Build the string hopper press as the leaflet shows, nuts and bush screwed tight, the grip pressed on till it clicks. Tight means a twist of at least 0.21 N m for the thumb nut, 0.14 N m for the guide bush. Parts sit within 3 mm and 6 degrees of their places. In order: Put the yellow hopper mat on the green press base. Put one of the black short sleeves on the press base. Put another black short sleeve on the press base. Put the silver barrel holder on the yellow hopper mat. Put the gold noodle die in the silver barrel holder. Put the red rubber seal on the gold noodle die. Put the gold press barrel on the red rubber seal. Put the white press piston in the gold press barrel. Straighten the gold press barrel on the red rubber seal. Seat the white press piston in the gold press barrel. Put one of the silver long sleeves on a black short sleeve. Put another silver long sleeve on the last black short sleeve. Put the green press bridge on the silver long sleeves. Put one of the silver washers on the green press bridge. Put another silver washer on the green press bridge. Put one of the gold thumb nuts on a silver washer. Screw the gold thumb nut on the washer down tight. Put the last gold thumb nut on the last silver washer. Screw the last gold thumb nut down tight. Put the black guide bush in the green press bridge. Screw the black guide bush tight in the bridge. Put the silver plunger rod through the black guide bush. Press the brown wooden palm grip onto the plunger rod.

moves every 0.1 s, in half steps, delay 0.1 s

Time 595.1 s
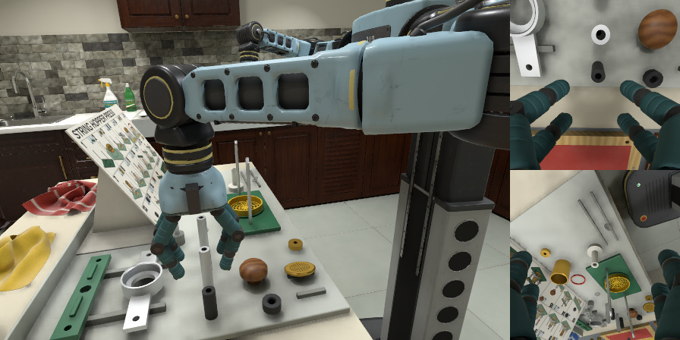C520 R493531492492597477595500469112t518434631i519566631m481566631r481434631e558494551 L480562337501600499597499523046t519531631i519469631m481469631r481531631e549503303

L503536503t500495500i500505500m500504500r500495500
L501540504t500495500i500505500m500505500r500495500
L501536504t500497500i500505499m500505499r500495499
L503528503t500488497i500519495m500519495r500481495
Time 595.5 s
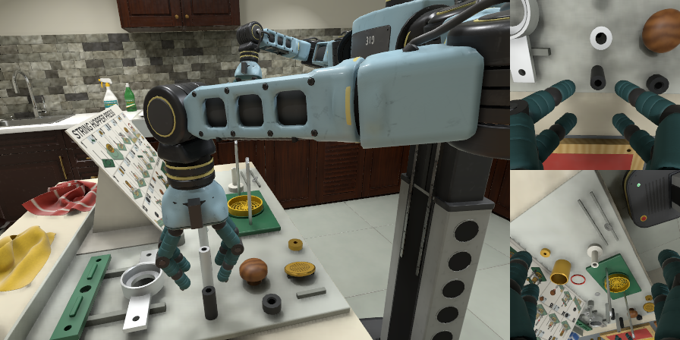C520 R493531492492597477595500469112t518434631i519566631m481566631r481434631e558494551 L480569338501600499597499523033t519525631i519475631m481475631r481525631e549505304

L505518503t500496499i500506499m500506499r500494499
Lt500502501i500496501m500497501r500503501
Lm500491503r500509503
Li500493502r500507502
